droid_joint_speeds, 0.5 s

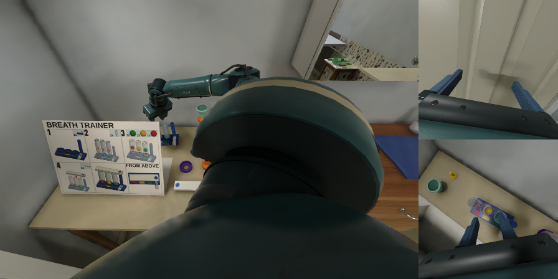R joints 54 68 -67 80 -116 56 36, 538 -506 155, 41 -15 -90, -33 -94 0, 42. L joints 5 61 69 141 -118 91 25, 318 466 610, 96 27 -7, 27 -96 0, 110. Torso joints 505. Base. Head -65 46. Camera 64 -72 635, 30 -63 -72, -90 -43 0

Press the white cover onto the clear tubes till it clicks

[-0.37, 0.60, -0.11, 0.70, 0.25, -0.33, -0.39, 0.49, 0.00, 0.00, 0.00, 0.00, 0.00, 0.00, 0.00, 0.00, 0.000, 0.000, 0.000, 0.000, 0.00, 0.00]
